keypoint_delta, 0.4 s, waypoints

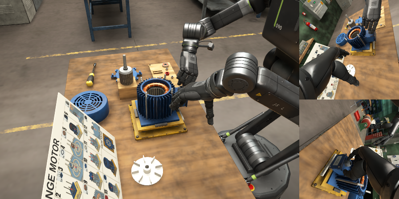R 125 549 748, -40 91 -9, 22 0 -98, 22, tips 15 22 124, 19 73 125, 6 44 74, -10 40 66, -22 39 60. L 129 468 502, -1 100 0, 73 1 -69, 96, tips 15 11 124, 21 -102 126, 4 -105 125, -12 -105 121, -28 -103 103. Base. Camera 702, -1 64 77, 100 1 0

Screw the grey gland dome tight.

R503503491499499498495499506t500500500i496498500m500500500r500500500l500500500 L494503498501500501501501501t500500500i500498500m500500500r500499500l500501500 B501500500
